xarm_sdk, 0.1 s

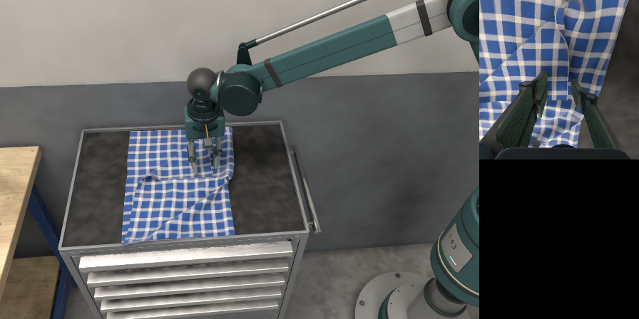R 938 -248 31, 0 0 -100, -100 -6 0, 50. Camera 963 621 1014, -10 -66 -74, -99 11 4
arm.set_servo_cartesian([937.6, -248.0, 30.5, -180.0, 0.0, -86.7])
arm.set_gripper_position(260)

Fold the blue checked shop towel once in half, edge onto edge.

arm.set_servo_cartesian([937.7, -248.0, 28.3, -180.2, 0.0, -86.7])
